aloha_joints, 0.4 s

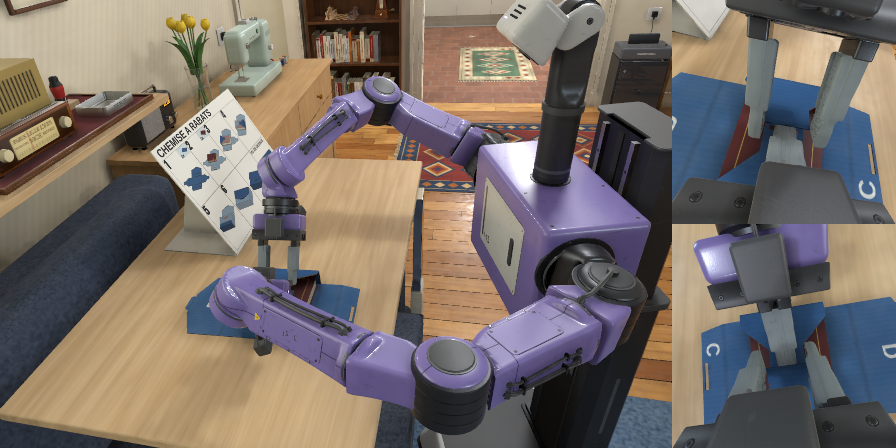R joints 120 27 65 87 -29 -60 -17, 560 10 85, 12 56 -82, 98 -21 0, 45. L joints 95 33 86 74 -14 -80 -49, 563 18 60, -18 -77 -62, -98 22 0, 0. Torso joints 567. Base. Camera 457 772 685, -2 -84 -54, -100 7 -7
[1.665, 0.569, 1.492, 1.297, -0.247, -1.397, -0.847, 0.00, 2.089, 0.476, 1.139, 1.527, -0.506, -1.042, -0.289, 0.48, 0.567, 0.000, 0.000, 0.000]

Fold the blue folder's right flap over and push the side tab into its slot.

[1.666, 0.568, 1.493, 1.297, -0.247, -1.395, -0.847, 0.04, 2.093, 0.506, 1.133, 1.552, -0.508, -1.038, -0.300, 0.45, 0.567, 0.000, 0.000, 0.001]
